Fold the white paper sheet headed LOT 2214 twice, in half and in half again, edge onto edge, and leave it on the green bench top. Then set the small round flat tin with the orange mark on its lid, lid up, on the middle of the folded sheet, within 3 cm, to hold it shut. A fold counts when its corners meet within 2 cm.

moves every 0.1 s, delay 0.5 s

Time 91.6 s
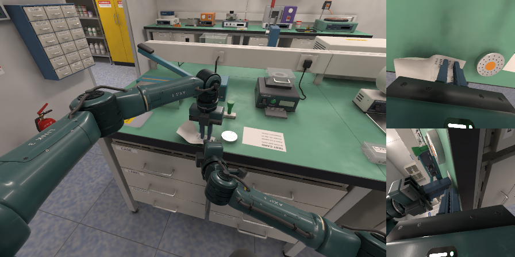C538 R510600358492527596492596472002e582592272 L511604371500600500596500471013e450549327 E515538

R498500495505499499500 L499506500500500500500
R498500494505499499500
R498500493504500499500
R500500502499500500500 L500500501
hold
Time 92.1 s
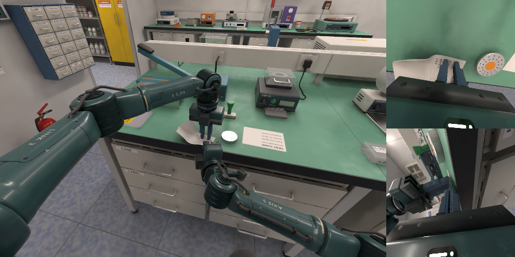C538 R510600357492523597493597476002e582594271 L511604370500600500596500471013e450549327 E515538

hold
hold
hold
hold
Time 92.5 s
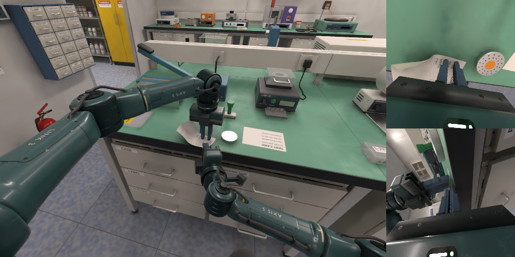C538 R509601355492518598495598481002e582594270 L511604370500600500596500471013e450549327 E515538

hold
L500505500
L500509500
L500510500
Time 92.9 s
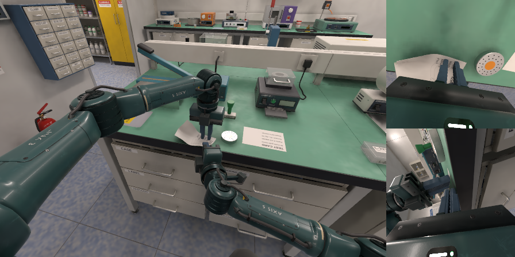C538 R509600356491520598494598480002e582594270 L511604370500600500596500471013e450549326 E515538

hold
hold
hold
hold
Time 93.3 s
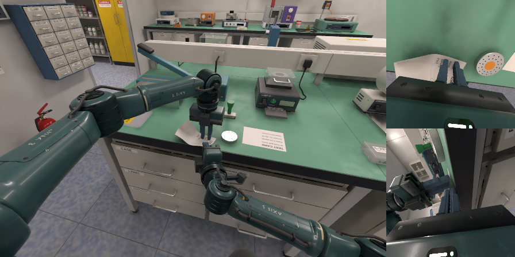C538 R509600356492520598494598480002e582594270 L511604370501600500596500471013e450549327 E515538

hold
R501501499500501500500
R503501497500503500500
R504501496499503500500
R504500495499504500500
R505501494500504500500
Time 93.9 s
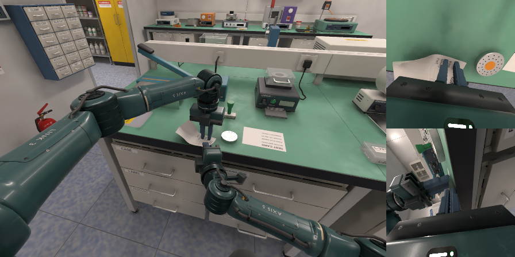C538 R509601356492520598494598480002e582594270 L511604370500600501596500471014e450549327 E515538

R505501493500504500500
R500501501500500500500 L500501501
hold
hold
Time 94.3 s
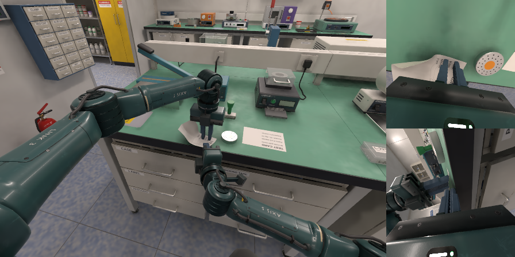C538 R510601355494520598494598480002e581595270 L512604370500600500596500471013e450549327 E515538

hold
hold
hold
hold
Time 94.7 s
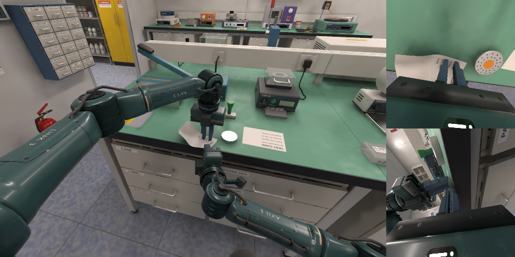C538 R510601355496520598493598480002e581596269 L512604369500600500596500471013e450549326 E515538

hold
L500498501
L501496503500501500500
L504496507500507500500
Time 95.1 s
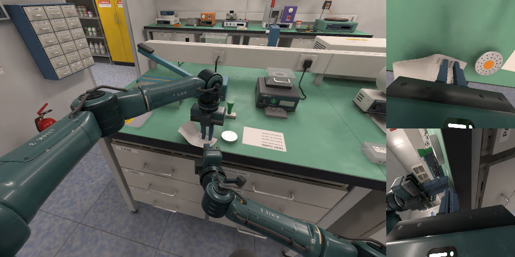C538 R510601355496520598493598480002e581596269 L512604369500600500596500471013e450549326 E515538

L506499509500512500500
L505501507500509500500
R500499500499500500500 L502503504
R501495501495500500500 L500508502
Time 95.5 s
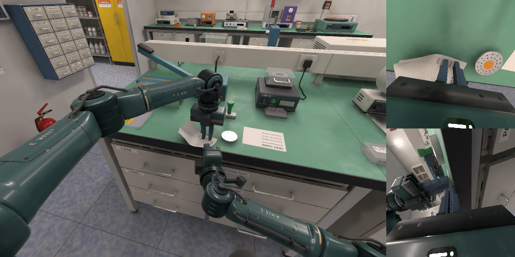C538 R510601355496520598493598480002e581596269 L512603370500600500596500471013e451548326 E515538

R501491503492499499500 L500512501
R500493502494499499500 L500510500
hold
R500500500
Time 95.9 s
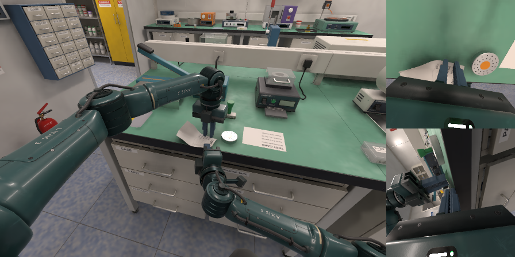C538 R510601355496520598493598480002e581595269 L514603373500600500591500459013e455548326 E515538

hold
hold
hold
hold
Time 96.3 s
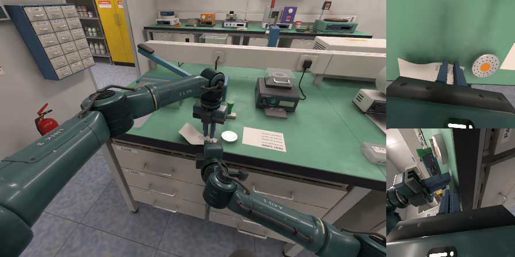C538 R511599356495528596494596472002e581593272 L514604373500600500591500459013e456548326 E515538

hold
R499498498499500500500
R499497496498500500500
R498496495497500500500
R498496494
R498495493498500500500
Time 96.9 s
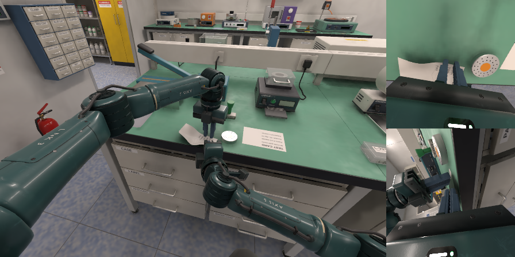C538 R511599356495528596494596472002e582593272 L514604373500600500591500459013e456548326 E515538

R497495492497500500500
R497494492 L498511503
R496494492498499500500
R499502502499499500500 L500501501500500500500
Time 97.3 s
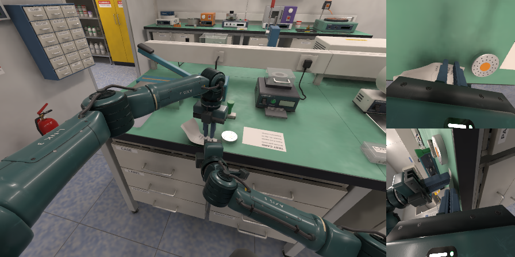C538 R511598355495531595495595468002e581593272 L514604373500600499591500459013e456548326 E515538

hold
hold
hold
hold
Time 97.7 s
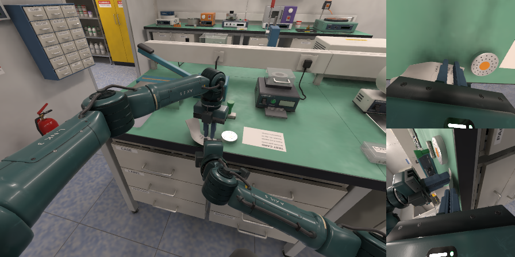C538 R511597353496535594495593465002e581592273 L514604372500600498591499459013e456548326 E515538

hold
hold
hold
R499500500499500500500 L499497500
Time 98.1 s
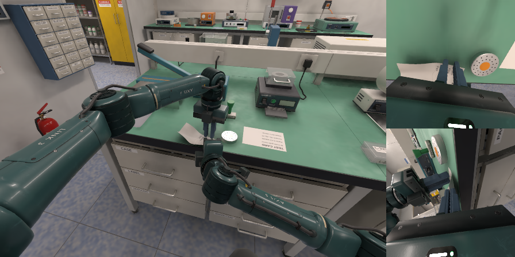C538 R511598354495535593495593464002e581592273 L514604372500600498591500459013e456548326 E515538

R499501500500500500500 L497494501
R500503501506501500500 L488494502501500500500
R501506500512501499500 L481497502502500500500
R500507500515501498500 L484502502
R500507500514502498500 L492506501
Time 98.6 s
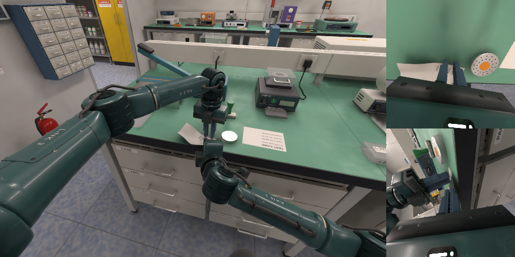C538 R510598354495536593495593464002e581592273 L514603372500600498591500459013e456548326 E515538

R500505500508501499500 L497512501
L499515500
R501500499 L500512499
R502501497
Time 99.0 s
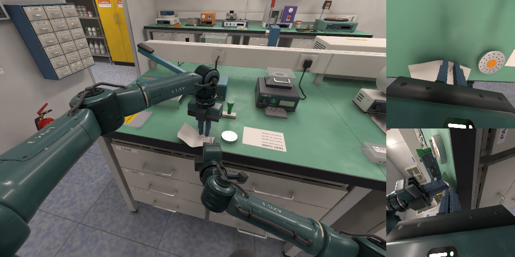C538 R510600354497522598496598478002e581595269 L508602373500600500591500459014e449547327 E515538

R502501496
R502500495 L499512500
R502500494
R502500494
